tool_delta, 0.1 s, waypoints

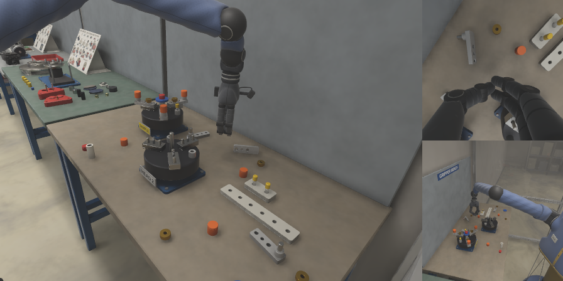R 73 413 837, -1 100 0, -20 -1 -98, 0, tips 0 -6 175, 15 6 177, -15 7 177. Base. Camera 540, 2 48 88, 100 -5 0

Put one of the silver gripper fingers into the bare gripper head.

R508493509500500501512t500484501i500515501m500514501 B500500500
